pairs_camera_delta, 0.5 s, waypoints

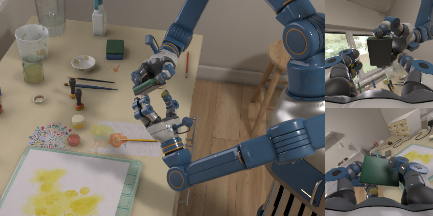R -35 -74 1472, -38 63 -67, -76 19 61, 57, tips 0 -42 115, 15 27 114, -15 48 117. L -20 -20 1463, -35 -93 12, 66 -16 74, 72, tips 0 48 116, 15 -47 117, -15 -47 117. Camera 1142, 5 -78 -63

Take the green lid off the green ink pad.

R: position x=+7 y=+22 z=-7 grip=-15 thumb thumb_x=+0 thumb_y=+15 thumb_z=-3 index index_x=+0 index_y=+0 index_z=+0 middle middle_x=+3 middle_y=-23 middle_z=-4 | L: grip=-5 thumb thumb_x=+0 thumb_y=-2 thumb_z=+0 index index_x=+0 index_y=+3 index_z=+0 middle middle_x=+0 middle_y=+3 middle_z=+0
